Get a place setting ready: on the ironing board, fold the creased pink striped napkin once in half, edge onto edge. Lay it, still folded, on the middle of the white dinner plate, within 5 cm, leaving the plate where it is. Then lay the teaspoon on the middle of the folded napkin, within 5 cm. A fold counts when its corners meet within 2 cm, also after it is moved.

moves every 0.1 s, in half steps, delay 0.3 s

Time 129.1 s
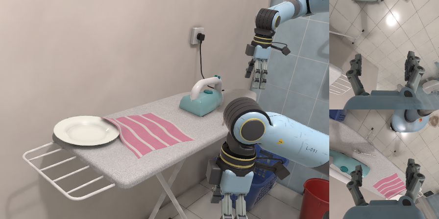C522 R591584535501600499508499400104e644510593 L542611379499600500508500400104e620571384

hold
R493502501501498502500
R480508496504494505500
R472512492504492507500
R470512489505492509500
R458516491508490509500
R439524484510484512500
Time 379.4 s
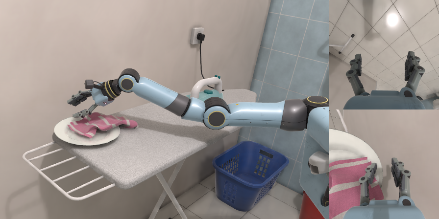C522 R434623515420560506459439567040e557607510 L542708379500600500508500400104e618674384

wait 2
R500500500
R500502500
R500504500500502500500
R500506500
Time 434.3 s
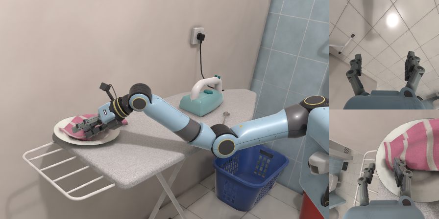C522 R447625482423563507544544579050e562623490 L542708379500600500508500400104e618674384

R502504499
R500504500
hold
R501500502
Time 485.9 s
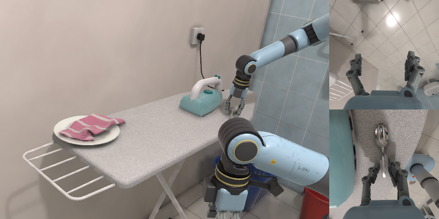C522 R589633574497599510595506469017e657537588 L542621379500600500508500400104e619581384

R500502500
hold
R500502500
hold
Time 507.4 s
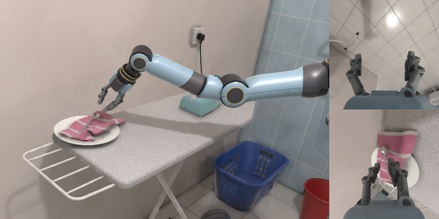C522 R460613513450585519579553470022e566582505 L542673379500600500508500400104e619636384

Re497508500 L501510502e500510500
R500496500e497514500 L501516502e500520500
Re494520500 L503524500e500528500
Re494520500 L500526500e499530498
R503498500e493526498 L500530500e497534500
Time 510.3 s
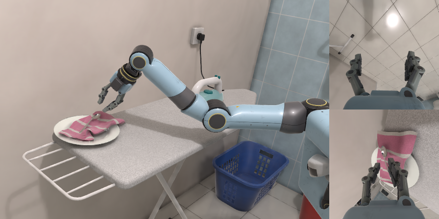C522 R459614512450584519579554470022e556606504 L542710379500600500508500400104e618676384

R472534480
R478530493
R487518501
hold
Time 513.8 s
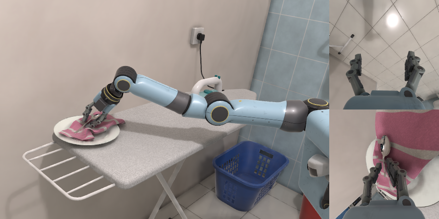C522 R447630507447582520579557477014e555598501 L542710379500600500508500400104e618677384

hold
hold
hold
R500498500500500500495
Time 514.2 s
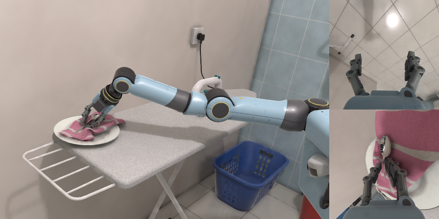C522 R446630507446582520579557477014e555596501 L542710379500600500508500400104e618677384

hold
hold
hold
hold
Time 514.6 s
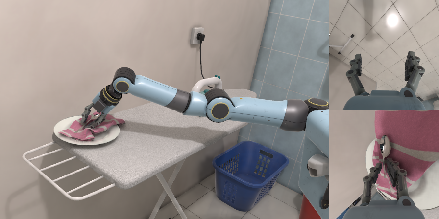C522 R446630507447582520579557477014e555595501 L542710379500600501508500400104e618677384

hold
hold
hold
hold
R501500502500500500503
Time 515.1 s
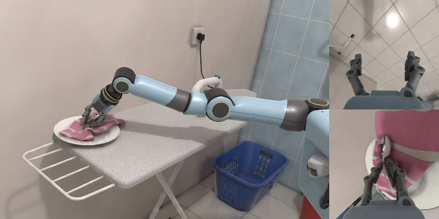C522 R446630507446582520579557477009e555595501 L542710379500600501508500400104e618677384

R501500502500500500503
R503498500500500500495
R502498499
hold
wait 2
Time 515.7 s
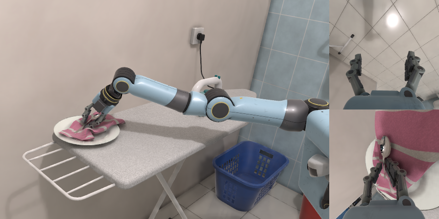C522 R446630508447582520579557477009e555596501 L542710379500600501508500400104e618677384

R500498500500500500497
hold
hold
R503500500
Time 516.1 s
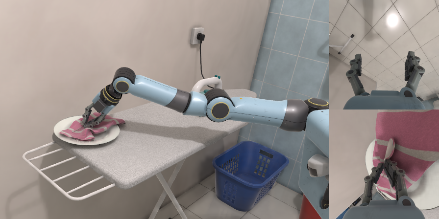C522 R446630507446582520579557477004e555595501 L542710379500600500508500400104e618677384

hold
hold
hold
hold
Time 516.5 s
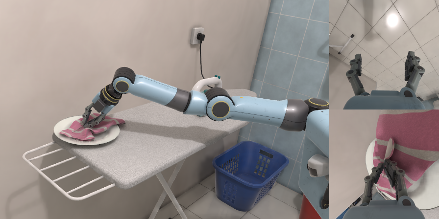C522 R446630507446582520579557477003e555596501 L542710379500600501508500400104e618677384

hold
R500492500496500501500
R500486497493500504500
R500482494491500505500
R502484490491500505500
R502482490491500505500
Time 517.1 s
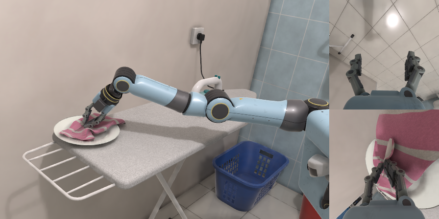C522 R446629507446582518578557476003e555597502 L542710379500600501508500400104e618677384

R505486490493500504500
R503492495
R502496496498500501500
hold
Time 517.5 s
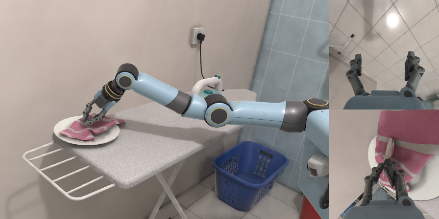C522 R447626505443581513576558472003e555602502 L542710379500600501508500400104e618677384

hold
hold
R496500495497500503500
R489502491494500502500
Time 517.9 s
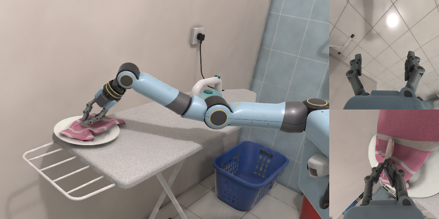C522 R447626505443581513576559472003e555602502 L542710379500600500508500400104e618677384

R485506489
R488508489
R493510492
R497512497
R500510500
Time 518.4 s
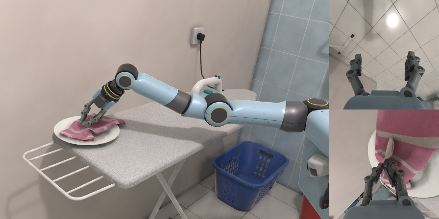C522 R444627503442581511576558470003e555596502 L542710379500600500508500400104e618676384

R500508500501500502504
hold
R502500499500500500512
R503494500
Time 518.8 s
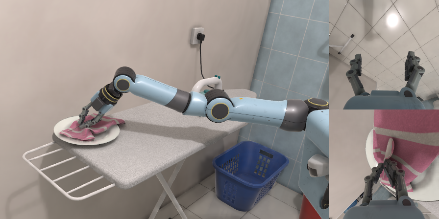C522 R444629503442581511575559470003e555597502 L542710379500600500508500400104e618677384

R506492500500500500508
R507494499
R507492499
R506494498
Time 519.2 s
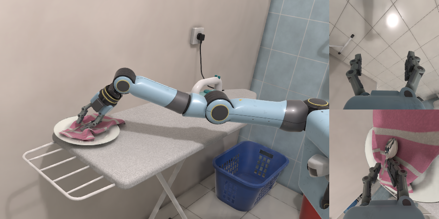C522 R444629502441580511575559470020e555599502 L542710379500600501508500400104e618677384

hold
hold
hold
R504490499
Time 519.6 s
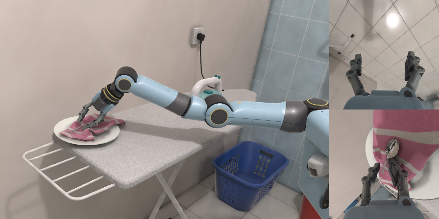C522 R445628502442580511575559471024e555601501 L542710379500600501508500400104e618677384

R509482495500500500503
R513474494
R513470494500500500505
R514462498
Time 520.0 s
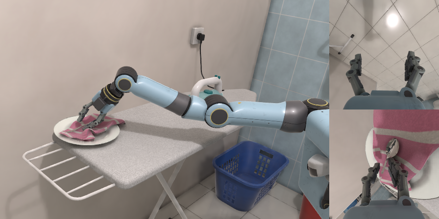C522 R445627502441580511575559471024e555601501 L542710379500600500508500400104e618677384

R517454504500500500521
R523454520499506498500
R527460540499512496538
R527466556499516493500
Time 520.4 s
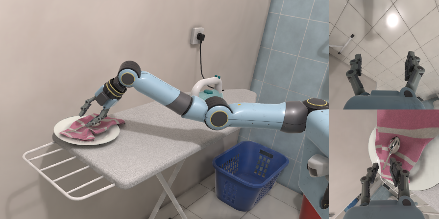C522 R448621501441580511575559471033e555602501 L542710379500600501508500400104e618677384

R528470563499518493531
R528474560500518494500
R525480553500516494500
R515488532
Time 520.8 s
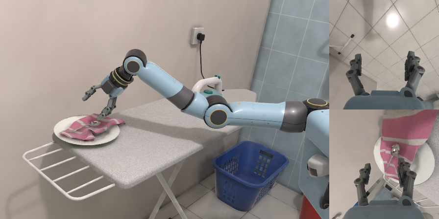C522 R453613509445582515574556464078e555601505 L542710379500600501508501400104e618676384

R506494513
hold
hold
R502494499 L500496500
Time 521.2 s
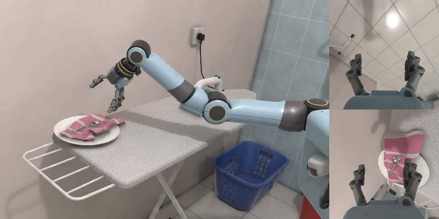C522 R457610518449584520573554458094e555600507 L542710379500600501508500400104e618677384

R502482499e503484500 L500486500e502486499
R503466500e507464499 L500470500e503470500
R503450500500500503500e510444499 L500454500500500503500e503454500
R503444500e511432501 L500446500e503448500
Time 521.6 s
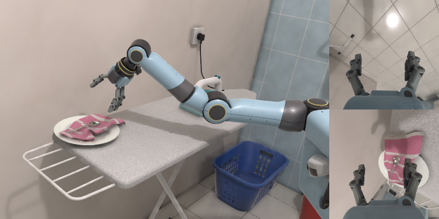C522 R456609518449584520573554458094e555599507 L542710379501600501508500400104e618676384

R502442499e511424501 L500442500e500446500
R501444502e511422501 L502444499e497448500
R503450500e510428499 L502450499e500450500
R501454502e511432501 L500454500e500450500
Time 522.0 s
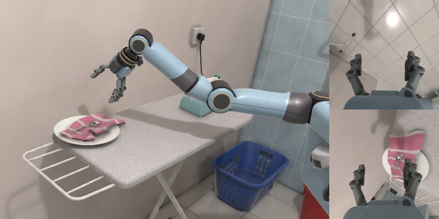C522 R457596518448583520572555458094e557586507 L541698379499600500508500400104e618666384

R500456500e510432499 L501456502e501450502
R500454500e510430499 L501456502e501450502
R502452499e511426501 L503454500e502450499
R502454499e513424499 L502454499e502450499
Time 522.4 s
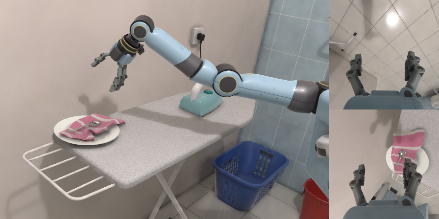C522 R457588518448583520572555458094e560571507 L541690379499600500508500400104e618656384

R500454500e513414499 L502454499e500450500
R501458502e516408500 L500456500e500450500
R503454500500500500500e514416501 L500456500e500450500
R506458500e510442499 L503462500e503450500
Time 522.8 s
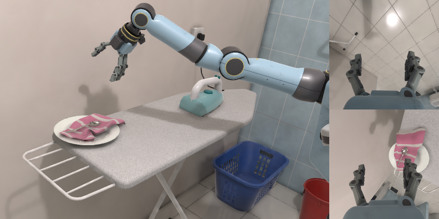C522 R457579518448583520572555458094e562556507 L542681379500600500508500400104e618646384

R504464499e506466500 L503474500e503458500
L503488500500500497500
hold
L500498500500500500500
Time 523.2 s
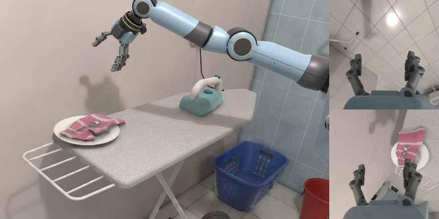C522 R457571518448583520572555458094e564543507 L542673379500600500508500400104e619636384

Re501504502
Le500500500
Re500504500
R500500500500500500500
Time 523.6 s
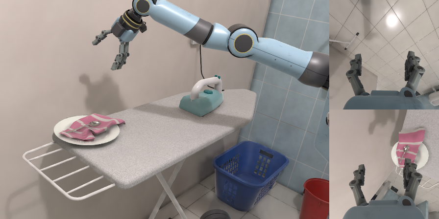C522 R457571518448583520572555458094e564541507 L542673379500600500508500400104e619635384

hold
R503500500
hold
hold
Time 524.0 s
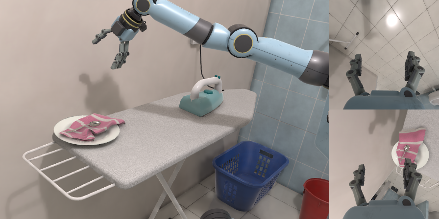C522 R457571518448583520572555458094e564541507 L542673379500600500508500400104e619634384

hold
R503496500
hold
hold
hold
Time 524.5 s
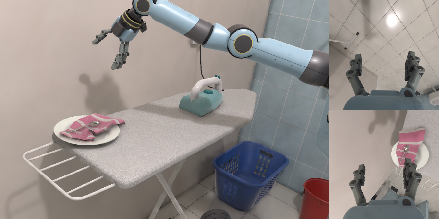C522 R457571518448583520572555458094e564542507 L542673379500600500508500400104e619634384

hold
hold
hold
hold
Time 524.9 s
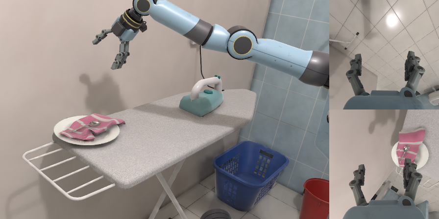C522 R457571518448583520572555458094e564543507 L542673379500600500508500400104e619634384

hold
hold
hold
hold
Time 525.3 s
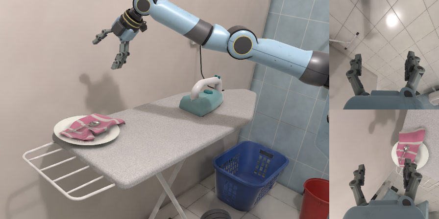C522 R457571518448583520572555458094e564543507 L542673379500600500508500400104e619634384

done
